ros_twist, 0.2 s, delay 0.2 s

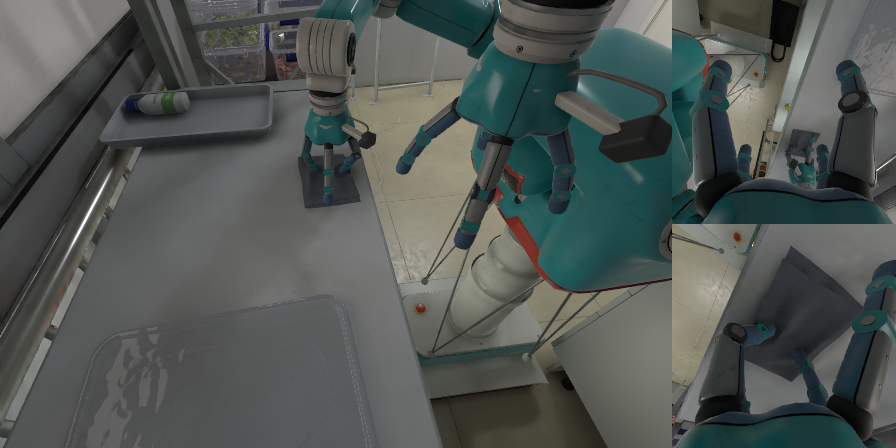R 484 -52 942, 0 0 -100, 99 -16 0, 31, tips 0 -22 123, 96 0 109, 0 22 123, -92 0 113. L 361 198 1115, -1 -1 -100, 50 86 -1, 126, tips 0 73 123, 73 0 123, 0 -73 123, -73 0 123. Camera 523 410 1328, -6 -64 -77, -99 12 -2

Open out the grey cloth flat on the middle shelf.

right_twist: {linear: {x: -0.024, y: -0.046, z: 0.074}, angular: {x: -0.01, y: -0.02, z: 0.28}}
right_gripper: {position: 0.031}
right_thumb: {thumb_x: 0.000, thumb_y: 0.000, thumb_z: 0.000}
right_index: {index_x: 0.000, index_y: 0.000, index_z: 0.000}
right_middle: {middle_x: 0.000, middle_y: 0.000, middle_z: 0.000}
right_ring: {ring_x: 0.005, ring_y: 0.000, ring_z: 0.004}
left_twist: {linear: {x: 0.000, y: 0.000, z: 0.000}, angular: {x: 0.00, y: 0.00, z: 0.00}}
left_gripper: {position: 0.126}
left_thumb: {thumb_x: 0.000, thumb_y: 0.000, thumb_z: 0.000}
left_index: {index_x: 0.000, index_y: 0.000, index_z: 0.000}
left_middle: {middle_x: 0.000, middle_y: 0.000, middle_z: 0.000}
left_ring: {ring_x: 0.000, ring_y: 0.000, ring_z: 0.000}
